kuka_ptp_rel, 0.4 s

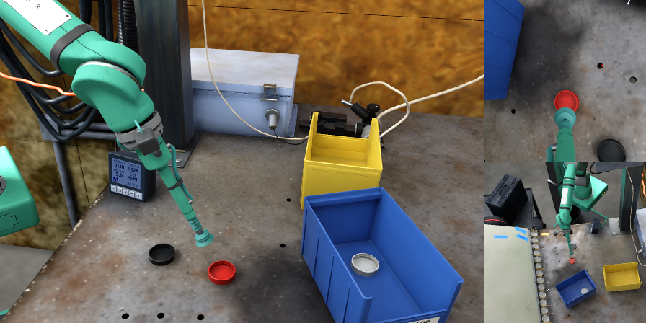R joints 64 7 25 87 -154 -46 31, 376 -549 971, 31 -28 -91, -95 0 -32, 40. Torso joints 503. Camera 90 -1052 1473, 50 70 -51, 82 -58 1

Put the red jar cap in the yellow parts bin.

PTP_REL {A1 0.02, A2 0.29, A3 0.08, A4 -0.11, A5 -0.25, A6 -0.28, A7 0.10}
